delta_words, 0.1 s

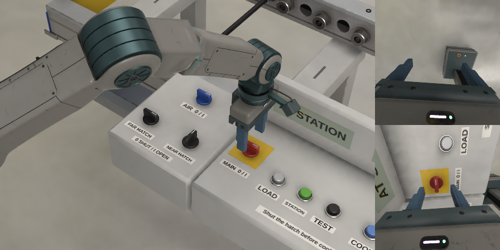R 125 986 891, 0 100 0, -61 0 -79, 58. L -701 927 1316, 0 100 0, 79 0 -62, 110. Camera 2020, -1 73 68, 100 1 0

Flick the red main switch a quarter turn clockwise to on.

R left 7 up 36 near 5 open 5 L right 0 tipaway 0
